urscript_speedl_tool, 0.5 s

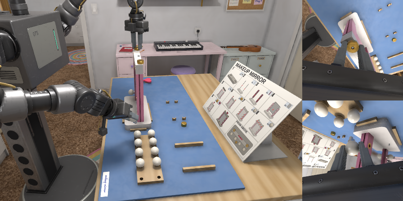R -76 460 693, 53 65 54, -85 36 40, 28. L -69 251 1015, 0 100 -1, 83 0 -56, 25. Base. Camera 1386, 0 48 88, 100 0 0

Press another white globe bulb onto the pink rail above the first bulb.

speedl(in_tool([-0.196, 0.151, 0.082, 0.44, -0.34, -0.81]), a=5) # right
rq_move(255) # right
speedl(in_tool([0.000, 0.000, 0.000, 0.00, 0.00, 0.00]), a=5) # left
rq_move(254) # left
set_base([0.000, 0.000, 0.000])
